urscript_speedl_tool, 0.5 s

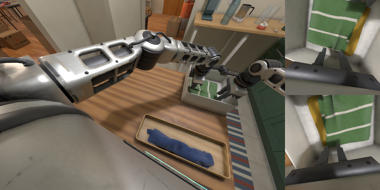R 435 434 308, -7 99 11, 38 -8 92, 25. L 309 427 391, 18 97 19, -34 24 -91, 40. Base. Head 29 54. Camera 1340, 0 81 58, 100 0 0

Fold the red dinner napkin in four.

speedl(in_tool([0.015, -0.011, -0.140, -0.02, -0.01, 0.00]), a=5) # right
rq_move(197) # right
speedl(in_tool([0.018, -0.017, -0.124, -0.10, 0.01, 0.00]), a=5) # left
rq_move(162) # left
set_base([0.000, 0.000, 0.000])
set_head([0.00, 0.00])
